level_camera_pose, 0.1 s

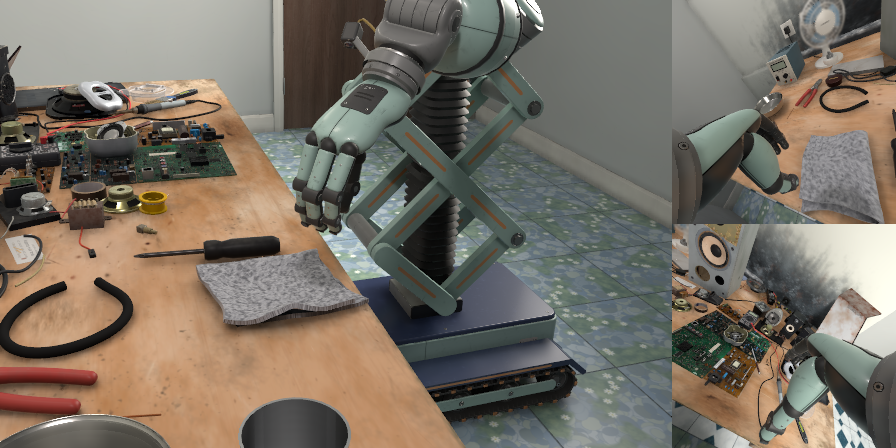R -217 126 1420, 0 100 0, -95 0 -30, 96, tips 15 -12 123, 21 106 124, 4 106 125, -13 107 122. L 0 282 676, -12 99 0, 55 6 83, 41, tips 15 -19 124, 21 -75 126, 4 -75 125, -13 -75 122. Camera 404, 1 41 91, 100 -2 0
R446531605500600500405500470096t500500500i500500500m500500500r500500500 L500571419488599500555506583041t500500500i500500500m500500500r500500500

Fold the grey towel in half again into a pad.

L498573418482598500542508590041m501500500
